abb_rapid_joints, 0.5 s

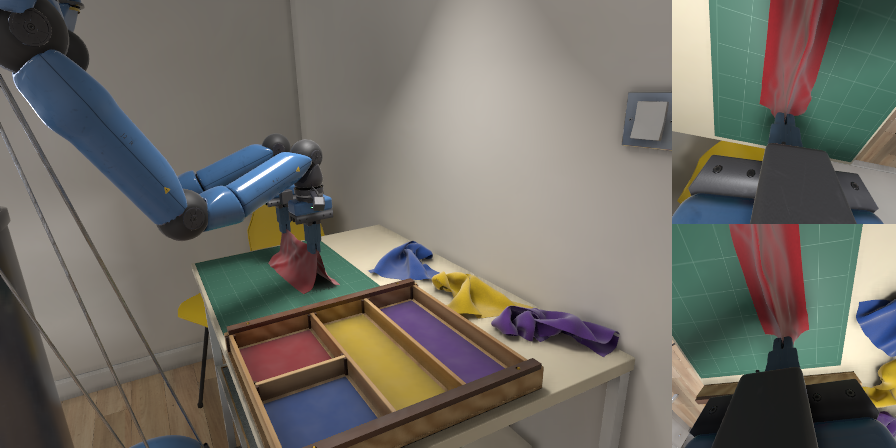R joints -20 24 83 0 -107 -73, 546 -42 897, 0 0 -100, 100 6 0, 2. L joints -8 18 92 0 -111 -78, 535 150 897, 0 0 -100, -100 -7 0, 2. Torso joints 712. Base. Camera 195 -1021 1286, 37 88 -31, 91 -41 -7
T_ROB_R: MoveAbsJ [-20.4,24.4,83.0,0.1,-107.4,-73.2], vmax, fine, tool0;
T_ROB_R: g_MoveTo 2.1;
T_ROB_L: MoveAbsJ [-8.1,18.3,92.2,0.3,-110.5,-78.1], vmax, fine, tool0;
T_ROB_L: g_MoveTo 2.1;
Set_torso [712.1];
Set_base [0.0,0.0,0.0];

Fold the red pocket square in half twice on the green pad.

T_ROB_R: MoveAbsJ [-20.3,24.8,84.8,0.1,-109.7,-72.1], vmax, fine, tool0;
T_ROB_R: g_MoveTo 3.3;
T_ROB_L: MoveAbsJ [-7.9,19.5,92.9,0.3,-112.5,-79.6], vmax, fine, tool0;
T_ROB_L: g_MoveTo 2.8;
Set_base [0.1,0.1,0.0];
